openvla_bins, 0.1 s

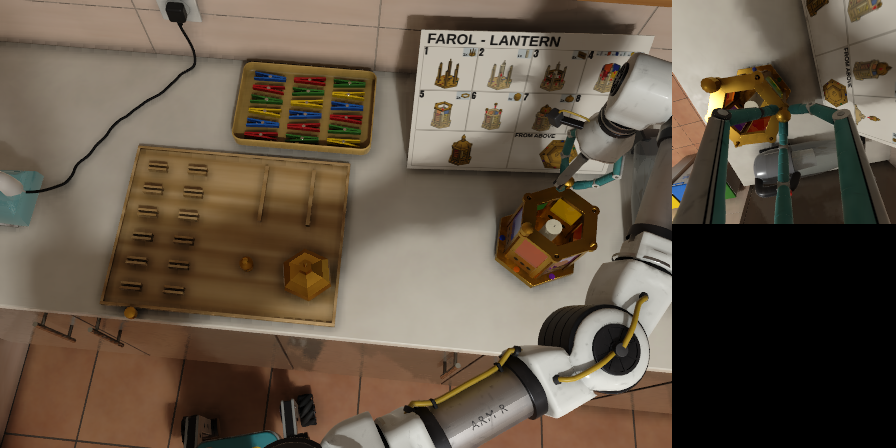R 417 -77 1064, 1 36 93, 77 -59 22, 17, tips 0 -16 199, 13 7 198, -13 7 199. Base. Camera 2041, 0 -36 -93

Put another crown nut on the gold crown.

128 128 128 128 128 128 3 128 128 128 128 128 128 128 128 128 128 128 128
